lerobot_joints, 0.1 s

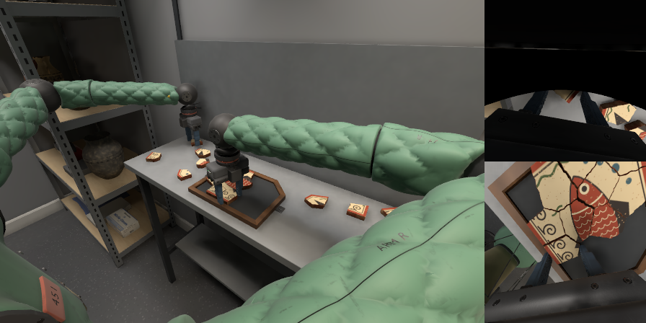R joints 103 32 -99 124 97 -83 19, 581 0 848, 0 0 -100, 95 -31 0, 54. L joints 105 59 -106 100 -84 85 -152, 786 397 840, 0 0 -100, -20 -98 0, 61. Torso joints 473. Base. Camera 187 -370 1286, 67 54 -51, 62 -79 -2
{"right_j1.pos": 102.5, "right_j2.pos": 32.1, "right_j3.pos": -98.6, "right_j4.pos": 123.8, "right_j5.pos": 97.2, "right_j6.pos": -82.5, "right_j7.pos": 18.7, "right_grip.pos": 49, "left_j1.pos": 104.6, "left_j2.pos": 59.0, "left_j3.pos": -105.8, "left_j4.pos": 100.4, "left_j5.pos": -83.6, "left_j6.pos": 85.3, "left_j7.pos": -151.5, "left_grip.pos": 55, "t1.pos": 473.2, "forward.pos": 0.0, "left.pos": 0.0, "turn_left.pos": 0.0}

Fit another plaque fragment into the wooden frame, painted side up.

{"right_j1.pos": 102.5, "right_j2.pos": 32.0, "right_j3.pos": -98.6, "right_j4.pos": 123.8, "right_j5.pos": 97.1, "right_j6.pos": -82.5, "right_j7.pos": 18.7, "right_grip.pos": 63, "left_j1.pos": 104.6, "left_j2.pos": 59.0, "left_j3.pos": -105.8, "left_j4.pos": 100.3, "left_j5.pos": -83.5, "left_j6.pos": 85.4, "left_j7.pos": -151.6, "left_grip.pos": 19, "t1.pos": 473.0, "forward.pos": 0.0, "left.pos": 0.0, "turn_left.pos": 0.0}
